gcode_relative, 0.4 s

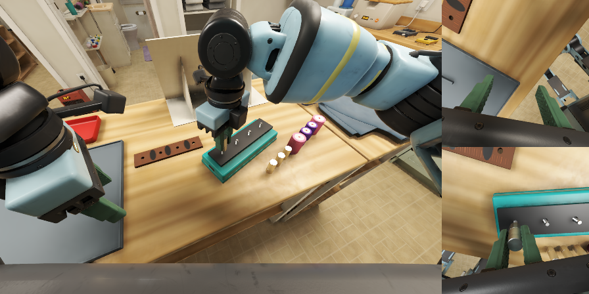R 459 -6 105, 0 0 -100, 78 -63 0, 19. L 306 184 145, 0 0 -100, -75 -66 0, 66. Base. Head 0 51. Camera 216 0 382, 63 0 -77, 0 -100 0

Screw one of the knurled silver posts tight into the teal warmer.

T1 G91 G1 X1.3 Y1.3 Z-8.1 A0.0 B0.0 C0.0 S13.1
